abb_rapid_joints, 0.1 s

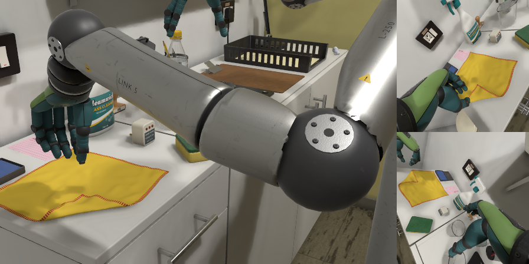R joints 69 25 -63 116 48 -93 53, 494 0 250, 0 0 -100, 91 41 0, 96, tips 15 -12 123, 21 106 124, 4 106 125, -13 107 122, -28 104 102. L joints 21 56 -13 98 71 -70 -18, 535 384 118, -2 1 -100, -85 53 2, 16, tips 15 -29 125, 21 -60 126, 4 -61 126, -13 -61 122, -28 -64 109. Camera 102 898 424, 36 -85 -39, -92 -40 1
T_ROB_R: MoveAbsJ [69.1,24.7,-62.6,116.2,48.2,-93.4,52.7], vmax, fine, tool0;
T_ROB_R: g_MoveTo 96.0;
T_ROB_R: Set_thumb [14.9,-12.0,123.1];
T_ROB_R: Set_index [21.1,105.6,124.2];
T_ROB_R: Set_middle [3.9,106.3,125.3];
T_ROB_R: Set_ring [-12.6,106.7,121.6];
T_ROB_R: Set_little [-28.1,104.4,102.2];
T_ROB_L: MoveAbsJ [21.5,56.1,-13.2,97.8,70.6,-70.1,-18.2], vmax, fine, tool0;
T_ROB_L: g_MoveTo 16.0;
T_ROB_L: Set_thumb [15.1,-29.4,124.5];
T_ROB_L: Set_index [21.0,-60.0,125.8];
T_ROB_L: Set_middle [4.1,-60.8,125.6];
T_ROB_L: Set_ring [-12.5,-60.8,121.8];
T_ROB_L: Set_little [-27.6,-63.8,109.3];

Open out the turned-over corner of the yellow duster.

T_ROB_R: MoveAbsJ [69.0,24.8,-62.6,116.3,48.2,-93.3,52.7], vmax, fine, tool0;
T_ROB_L: MoveAbsJ [28.0,51.0,-18.5,90.7,73.4,-72.3,-30.8], vmax, fine, tool0;
T_ROB_L: g_MoveTo 7.5;
T_ROB_L: Set_thumb [16.1,-37.4,122.5];
T_ROB_L: Set_index [21.0,-53.0,123.8];
T_ROB_L: Set_middle [4.1,-57.8,124.6];
T_ROB_L: Set_ring [-12.5,-59.4,121.8];
T_ROB_L: Set_little [-27.4,-61.1,109.4];
